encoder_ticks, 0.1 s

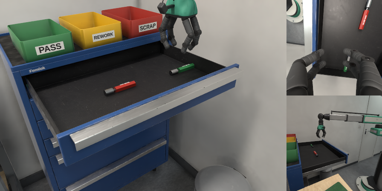R joints -24 195 195 0 -90 -31, 844 355 1018, 0 0 -100, 57 82 0, 48, tips 18 -32 146, 18 31 147, -18 31 147, -18 -31 147. Torso joints 934. Camera 128 335 1265, 84 16 -52, 17 -98 -3
1773,195,195,2046,1023,1696,48,18,-32,146,18,31,147,-18,31,147,-18,-31,147,934

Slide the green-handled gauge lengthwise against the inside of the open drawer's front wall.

1794,215,215,2042,1027,1720,48,18,-33,147,18,32,147,-18,32,147,-18,-32,147,934
